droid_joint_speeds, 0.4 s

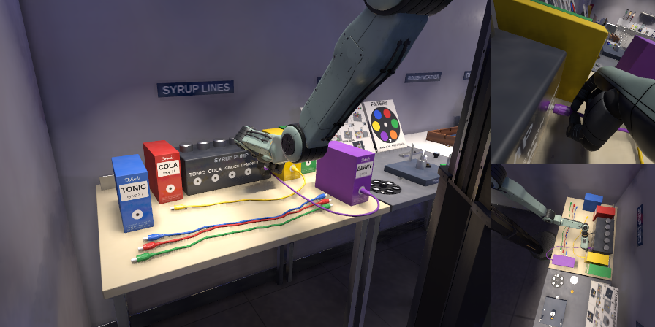R joints 49 31 54 -47 -75 110, 396 -598 895, 12 -34 -93, -81 -58 11, 0, tips 18 44 129, 25 65 131, 9 54 76, -14 51 68. Torso joints 767. Base. Camera 193 595 1364, 24 -91 -33, -97 -25 -1

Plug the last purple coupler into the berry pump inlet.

[0.00, -0.11, 0.19, 0.02, -0.05, -0.06, 1.00, 0.000, 0.000, 0.000, 0.000, 0.000, 0.000, 0.000, 0.000, 0.000, 0.000, 0.000, 0.000, 0.000, 0.000, 0.000, 0.000]
